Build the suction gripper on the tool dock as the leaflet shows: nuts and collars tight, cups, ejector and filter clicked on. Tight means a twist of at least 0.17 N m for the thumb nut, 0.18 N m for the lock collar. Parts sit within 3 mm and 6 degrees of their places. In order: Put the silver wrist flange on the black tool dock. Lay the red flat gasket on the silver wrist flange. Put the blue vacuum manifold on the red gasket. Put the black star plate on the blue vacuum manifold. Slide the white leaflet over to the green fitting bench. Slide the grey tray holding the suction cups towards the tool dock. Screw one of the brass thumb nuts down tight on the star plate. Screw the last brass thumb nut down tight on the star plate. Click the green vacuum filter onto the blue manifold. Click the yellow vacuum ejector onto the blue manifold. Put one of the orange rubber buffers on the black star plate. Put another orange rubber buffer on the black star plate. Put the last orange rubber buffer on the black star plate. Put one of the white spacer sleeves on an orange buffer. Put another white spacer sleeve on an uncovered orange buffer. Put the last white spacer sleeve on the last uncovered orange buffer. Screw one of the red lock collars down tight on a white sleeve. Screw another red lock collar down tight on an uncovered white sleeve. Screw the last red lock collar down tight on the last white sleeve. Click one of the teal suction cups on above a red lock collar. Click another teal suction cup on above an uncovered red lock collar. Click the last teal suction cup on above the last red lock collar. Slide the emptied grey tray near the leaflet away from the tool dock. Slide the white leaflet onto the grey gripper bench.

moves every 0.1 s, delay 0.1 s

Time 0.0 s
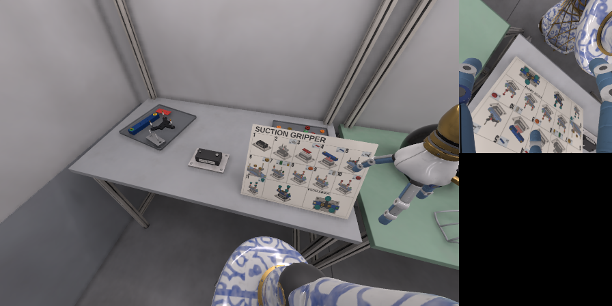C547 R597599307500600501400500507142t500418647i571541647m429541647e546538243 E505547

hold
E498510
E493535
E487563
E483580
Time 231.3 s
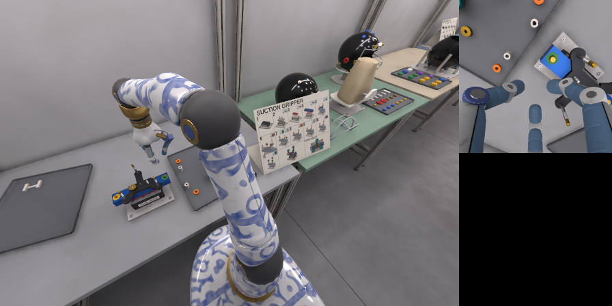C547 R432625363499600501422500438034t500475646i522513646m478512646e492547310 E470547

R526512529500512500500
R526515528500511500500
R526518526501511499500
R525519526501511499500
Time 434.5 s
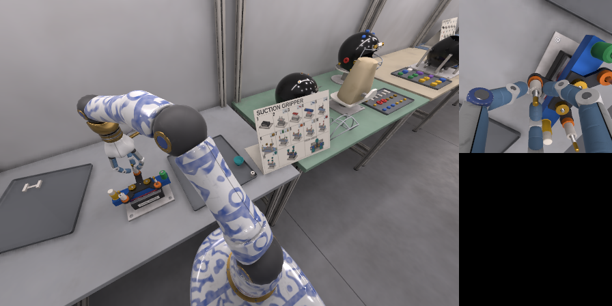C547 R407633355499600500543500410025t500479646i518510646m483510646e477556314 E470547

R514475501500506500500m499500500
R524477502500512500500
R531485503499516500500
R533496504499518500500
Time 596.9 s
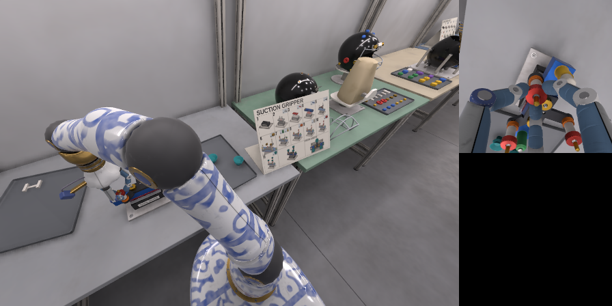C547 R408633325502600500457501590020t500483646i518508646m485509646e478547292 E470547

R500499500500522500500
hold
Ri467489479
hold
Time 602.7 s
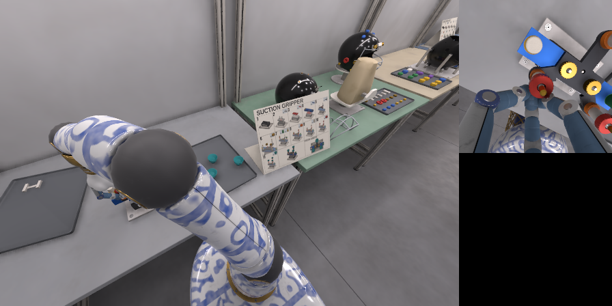C547 R409633324500600499582501557002t500488645i494507644m499494643e477546285 E470547

Rt500512494i490483489m515498491
Rt500500502i510495503m497508504
Rt500502502
Rt500503501
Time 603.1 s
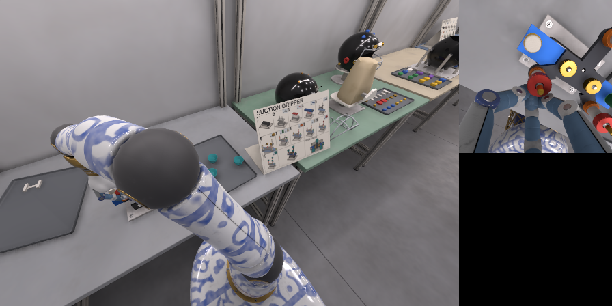C547 R410634323500600499582501557003t500487646i495508645m499494643e478546285 E470547

Rt500506499
Rt500508499
R501500501t500508499
R502500500t500505498i497492497m503502500
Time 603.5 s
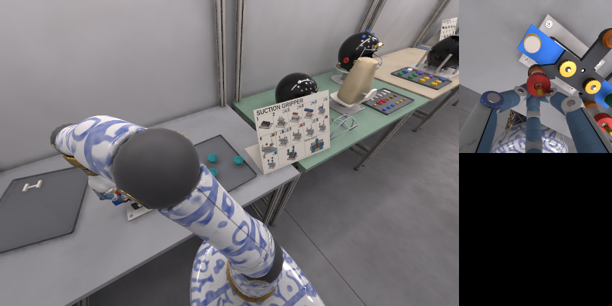C547 R410634323500600499582501557000t500489648i504508648m497498645e478546285 E470547

R502500500t500512493i487487490m512496493
R502500499t500516490i482485486m516493489
R502500499t500517490i480485484m517493488
R503500499t500515492i483487487m515495491
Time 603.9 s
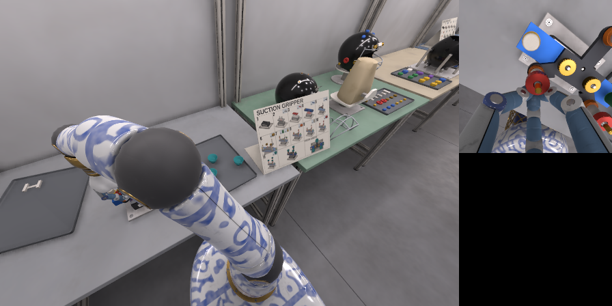C547 R411634323500600499582500557000t500491647i504506648m497498645e479545285 E470547

R503499499t500513493i485487489m513496492
R503499499i486488489
R503499499t500512494i486488490m512496493
R504500498i487489490m512497493
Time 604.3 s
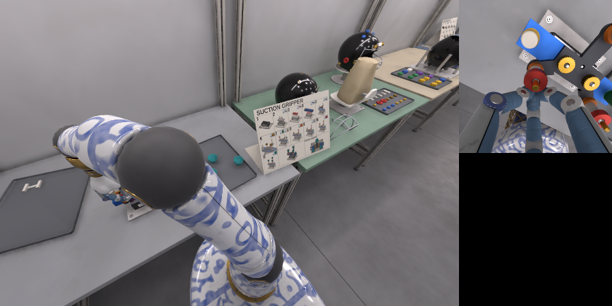C547 R412634322500600499582501557000t500491647i504506648m497498645e480545284 E470547

Rm511497494
Rt500511494i487489491
hold
hold
Rt500510494i489490491m510498494
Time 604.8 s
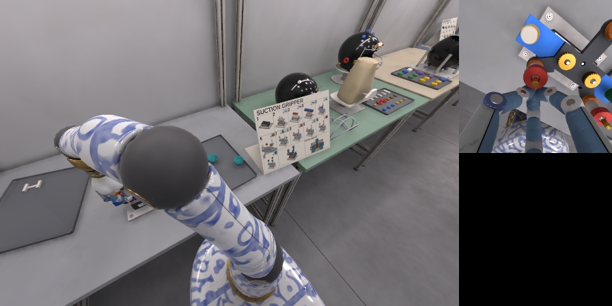C547 R413634322500600499582501557000t500491647i504506648m497498645e481544284 E470547

Rt500500497i499496495m500504498
Rt500487499i514505499m484512502
Rt500483500i521509500m481514502
Rt500481501i520509501m478515503
Ri513507500
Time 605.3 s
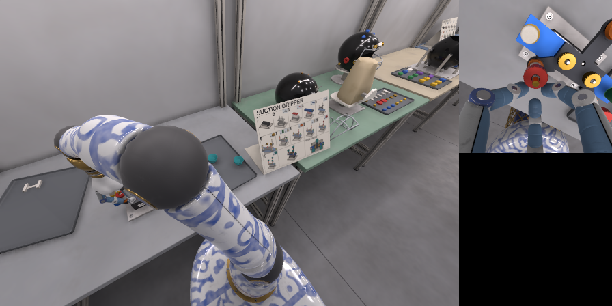C547 R413634322500600499582501557032t500475647i521513647m481511646e481544284 E470547

hold
hold
hold
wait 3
R498499501
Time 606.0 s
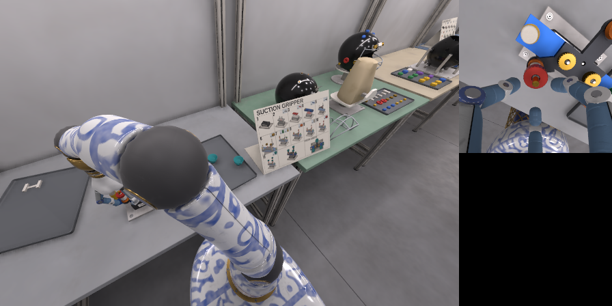C547 R413634322500600499582501557046t500469647i527516646m473515647e481544284 E470547

R496498502
R494498503500498500500
R493498504500497500500
R493498504500497500500
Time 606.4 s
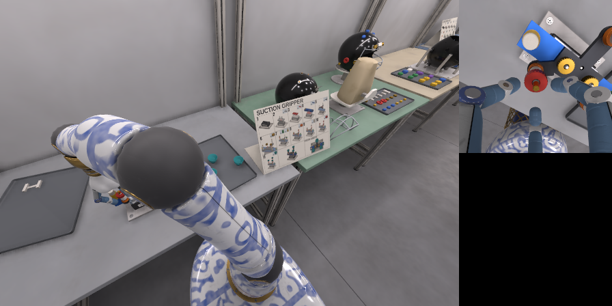C547 R411633323500600499581500559046t500469647i527516646m473515647e479545285 E470547

R493499504500497500500
R493499504500496500500
R493499504500496500500
R494499503500497500500
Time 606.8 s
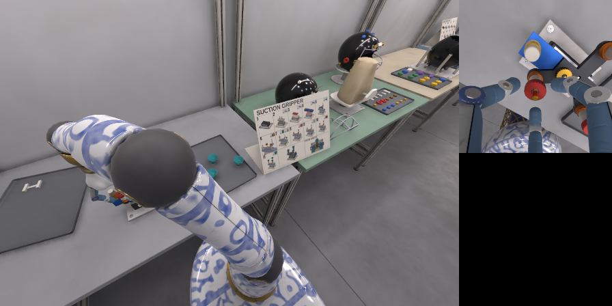C547 R408633325501600499577500563046t500469647i527516646m473515647e476547286 E470547

R497500503500497500500
hold
hold
R500500500
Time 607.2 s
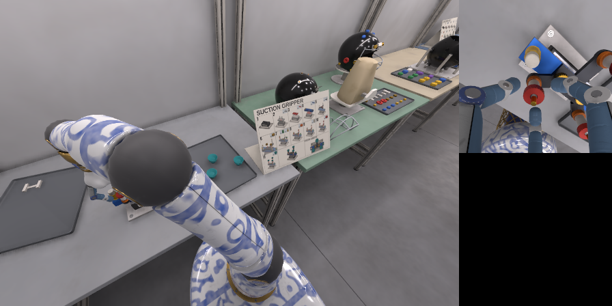C547 R407633325501600498576500565046t500469647i527516646m473515647e475548286 E470547

hold
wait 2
R500499499500498500500t500505499i496497500m505498499
R500499498500497500500
R500499499500498500500t500504500m504498500
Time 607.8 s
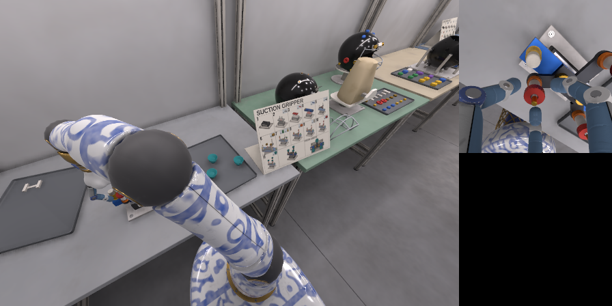C547 R407632325501600499574500567040t500472646i525514646m476514646e475548286 E470547

Rt500503499i497498499m504497499
R500500500t500501500i499500500m501499500
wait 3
Rt500505500i496497500m504498500
Rt500510500i491494500m509495500
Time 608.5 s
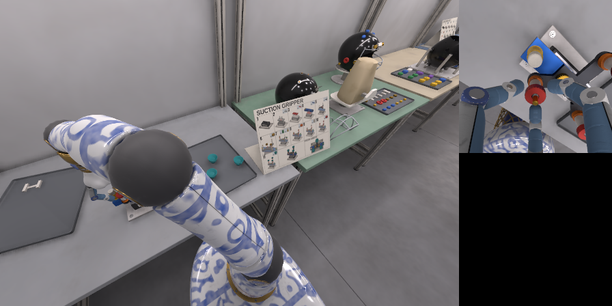C547 R407632325501600499574500568035t500474646i523513646m478512646e475548286 E470547

Rt500503499i496497499m504498499
Rt500510495i486492493m514492493
Rt500516491i480489487m521488486
Rt500515493i481490489m520488488
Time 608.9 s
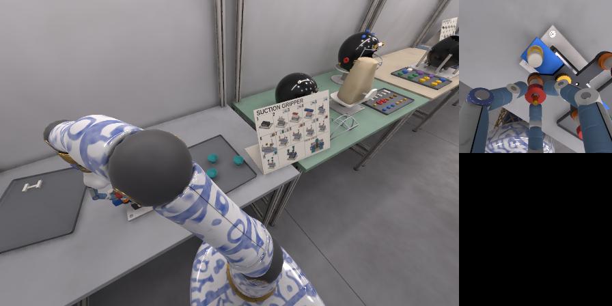C547 R407633325501600499574500568024t500480646i517509646m482510646e475548286 E470547

hold
hold
R500499500500507500500
R500499500500514500500m520489489
R500499501500511500500
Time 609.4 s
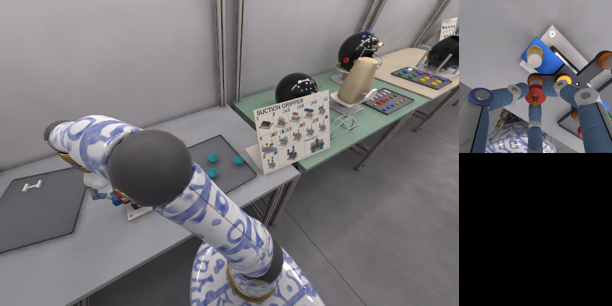C547 R407633325501600498576500565021t500482645i516509645m483509645e475548286 E470547

Rt500514493i480491489m520487488
Rt500517491i476491486m522485485
Rt500519490i473489484m524483483
R500499500500501500500t500520489i472489482m525482481
R500499501500508500500
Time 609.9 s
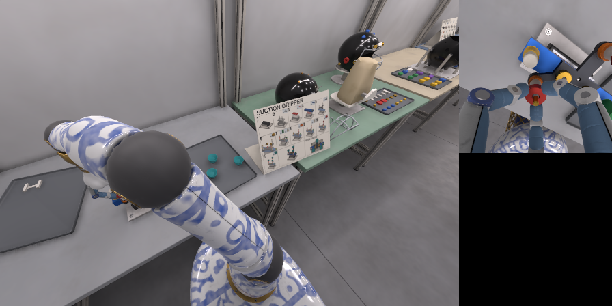C547 R407633325501600498582500557021t500482645i517507645m484510645e475548286 E470547

R500499501500514500500
R501499501500510500500
Ri471492482m524481482
hold
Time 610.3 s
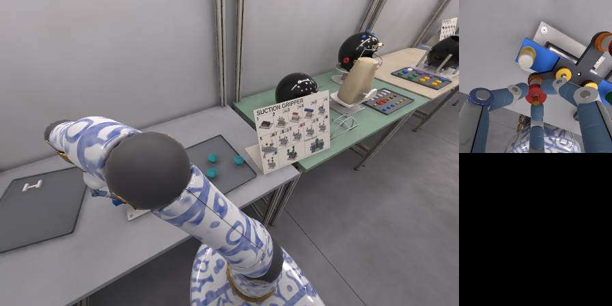C547 R407633325501600498589500546021t500482645i518505645m486511645e474548286 E470547

Ri470493482m522480482
R500499501501502500500
R500499501501509500500
R501499501500514500500i469494482m522479482
R501499501500511500500
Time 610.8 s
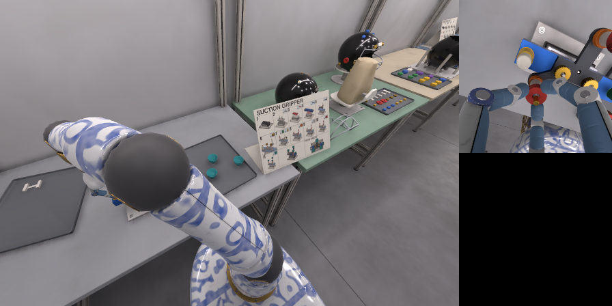C547 R406633325500600499592500539021t500482645i518505645m486511645e474548285 E470547

Ri468496482m521478482
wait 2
Rt500510495i482496492m512489492
Rt500501500i500499500m501500500
Rt500499500i501501500m499500500
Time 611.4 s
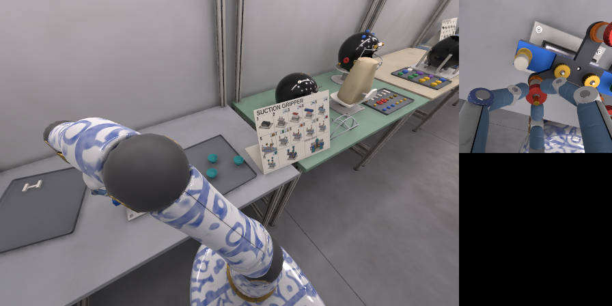C547 R407633325500600499594500533021t500482645i519505645m486511645e474548285 E470547

Rt500499500i501502500m499500500
Rt500499499i501502499m499500499
Rt500499499i502502500m499500499
R500500500t500499499
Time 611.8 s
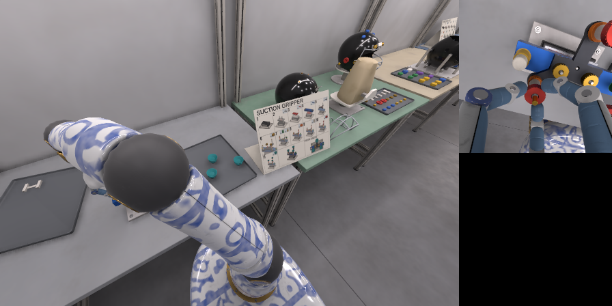C547 R407633325500600499595500532026t500479646i520506645m483513646e474548285 E470547

Rm499500500
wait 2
Rt500497501i503504501m496502501
Rt500495501i503505501m495501501
Ri502506501m494501501
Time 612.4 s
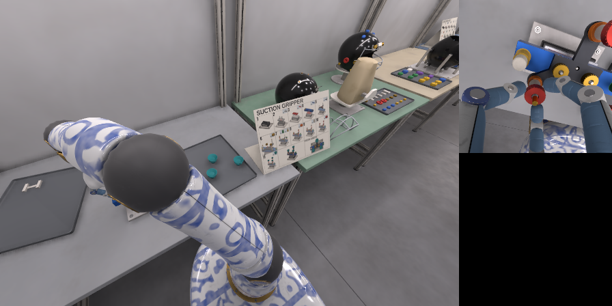C547 R407633325500600499595500532034t500475645i523510646m480514646e474548285 E470547

Rt500497501i501504501
Rt500498501
hold
Ri500501500
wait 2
R500489500
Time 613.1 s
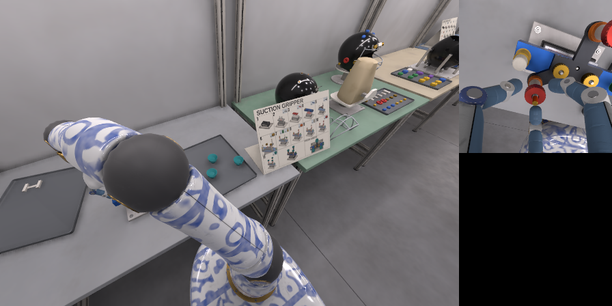C547 R407633325500600499595500532040t500472646i524514647m476514646e474548285 E470547

R502478501500497500500t500498500i502501500m498501500
R512476510500490500500
R522481521500483500500t500497500i502501500m497501500
R529488528499477500500
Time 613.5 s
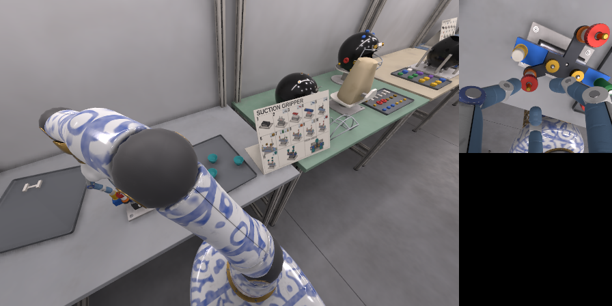C547 R411624330500600499589500545044t500470646i526515647m474515646e479545286 E470547

R531496530499474500500t500498500i502501500m498501500
R532501531500472500500
R532502530501472500500t500498500i502501500m498501500
R534503530501471499500
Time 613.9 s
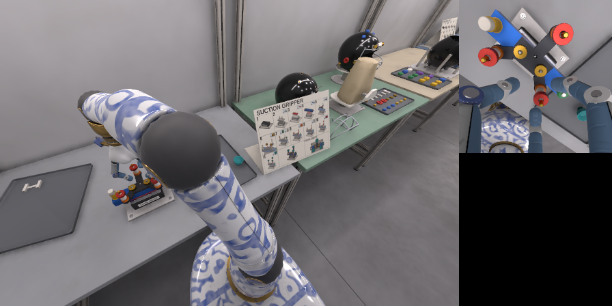C547 R425623342500600499563501577048t500468647i528516647m472516646e486543291 E470547

R534504529500470499500t500498500i502501500m498501500
R532504528500470500500
R532504527500471500500i502501500m499501500
R532505527500471500500t500499500
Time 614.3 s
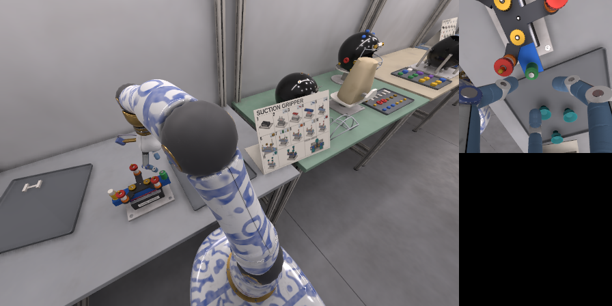C547 R438625353501600499529501596052t500466647i529517647m471517646e490542294 E470547

R532507528500470499500t500499500i501501500m499501500
R532508528501471499500t500499500
R533509528501471500500t500498500i501501500m498501500
R534511527500471500500t500499500
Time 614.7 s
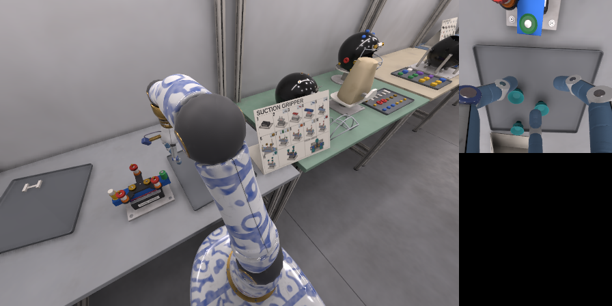C547 R453628366501600500485500599054t500465647i530518647m470517646e493542299 E470547

R534514527500472500500t500499500i501501500
R533516527501472500500
R532517526501472500500
R528522524500474499500
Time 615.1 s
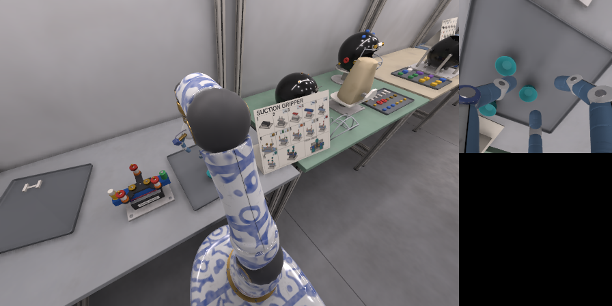C547 R468634378501600500445500584057t500464647i531518647m468518646e495544305 E470547

R525527523500476499500
R520533520501481500500
R514536514501486500500
R508529508501491500500
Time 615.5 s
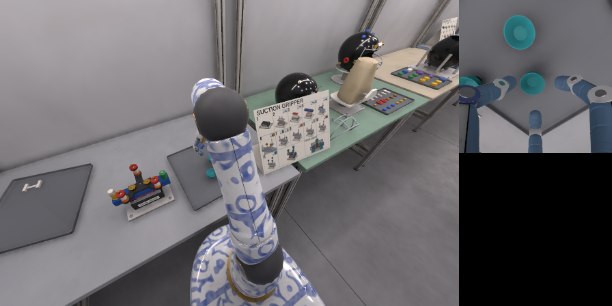C547 R478647387501600500421501562057t500464647i531518647m468518646e495548315 E470547

R503519504501495500500
R501509501
hold
hold
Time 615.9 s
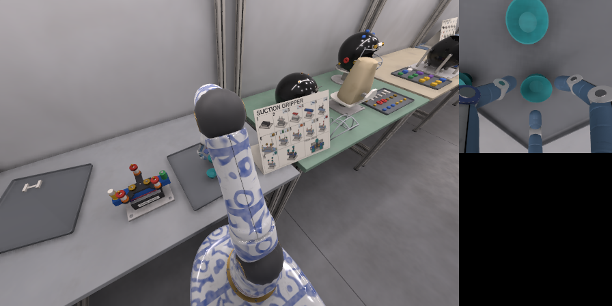C547 R479655389501600501417500556057t500464647i531518647m468518646e495551320 E470547

hold
R500503501
R500506502
R500508502e495504503
R500509501
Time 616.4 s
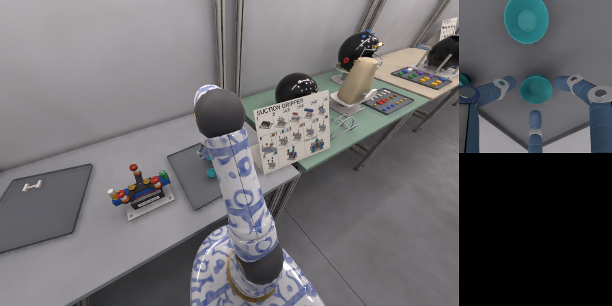C547 R479656389501600501417500556057t500464647i531518647m468518646e494552321 E470547

R500511500
R501511500t500502500i498499500m502499500
R500508500t500503499i496497499m504498499
R500505500t500509497i488493496m511494497
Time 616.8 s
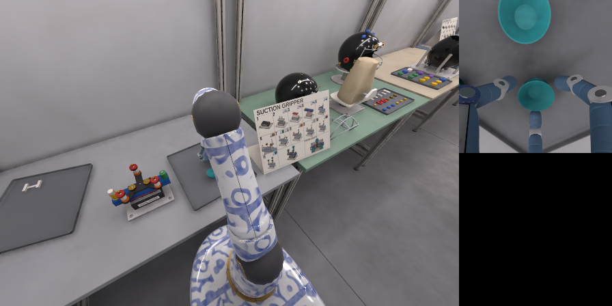C547 R479660389501600501417500556056t500464647i531518647m468518646e493553322 E470547

Rt500502500i498498500m502499500
R501501499t500499501i502501501m498501501
Rt500496502
R500500500
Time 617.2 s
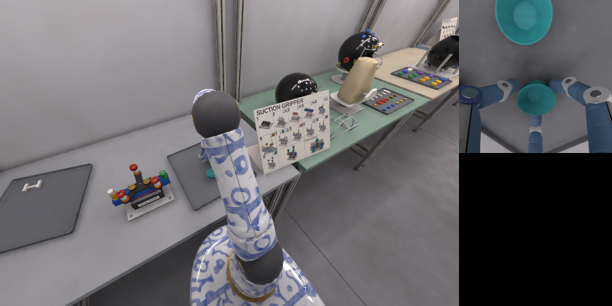C547 R480662389501600501417500556046t500468646i526515646m473515646e493554323 E470547

Rt500501500i499500500m501499500
R499499500t500504499i495497499m504498499
Rt500502500i498499500m501499500
Rt500501500m501500500
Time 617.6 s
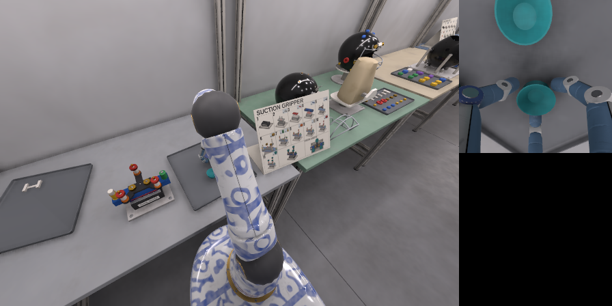C547 R479662389501600501417500556045t500469646i526515646m473516646e493554323 E470547

Rt500504499i496497499m505497499
Rt500501500i500499500m500500501
Rt500503499i496497499m504498499
Rt500499501i502501501m499501501
Rt500501501i499500501m501499501
Rt500503501i498499501m503498501
Rt500505500
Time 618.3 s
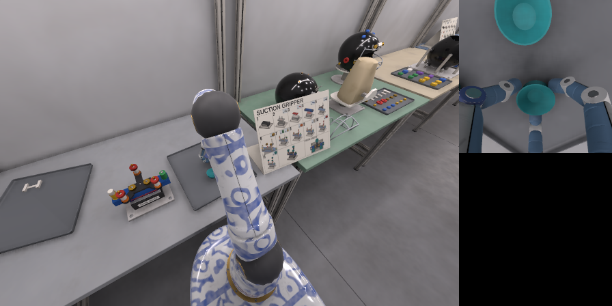C547 R479662389501600501417500556041t500471647i524514647m475514647e493554323 E470547

Rt500503499i496498499m504498499
Rt500506498i491495497m508495497
Rm507496497
hold
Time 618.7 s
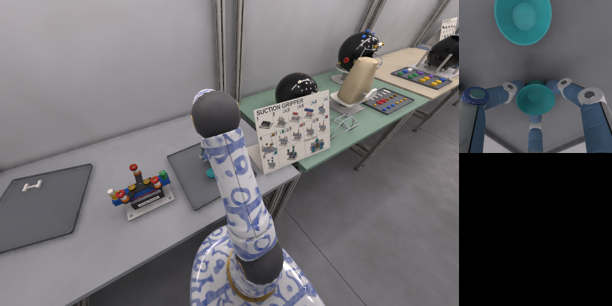C547 R479662389501600501417500556030t500476646i520511646m480512646e493554323 E470547

Rt500505498m506497497
Rt500506498i493496497m507496497
hold
hold
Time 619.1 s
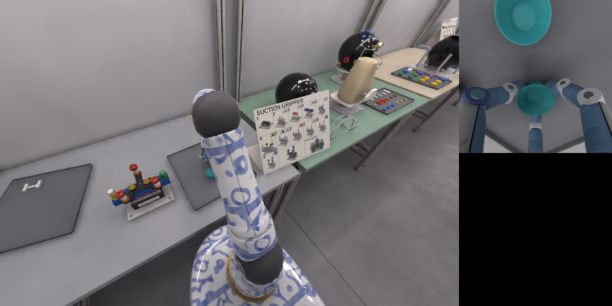C547 R479662389501600501417500556030t500477646i519511646m480512646e493554323 E470547

R500499499
R500498499t500504499m506496498
R500497500i494496498m505496498
R500497501
R501496500t500504499i495497498m505497498
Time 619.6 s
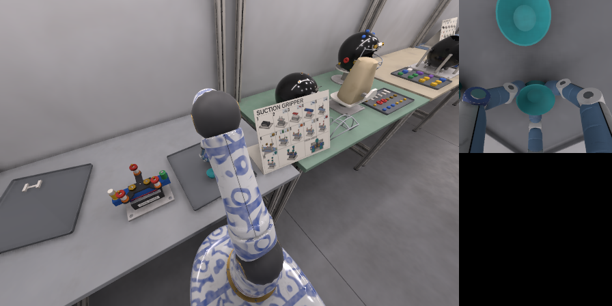C547 R479661389501600501417500556030t500476646i519511646m480511646e493553322 E470547

R501494500t500503499i496498498m504498499
R500486499t500502499i497498499m503498499
R499478499500499500500i498498499m502499499
R497470498500496500500t500501499i499499499m501499499
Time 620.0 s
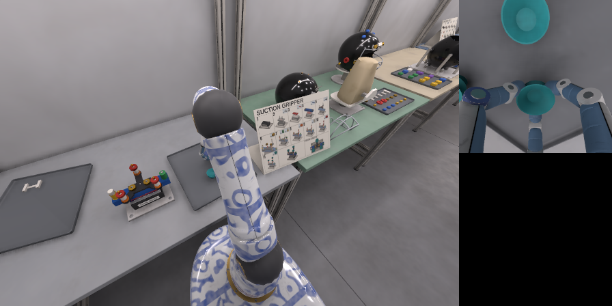C547 R479656389501600501417500556030t500476646i519511646m480512646e493552321 E470547

R493464498499492500500
R489464496499487500500t500503499i497498498m503497498
R485466494500482500500t500506498i493495497m507495497
R482472492500479500500t500508498i491494497m509495497
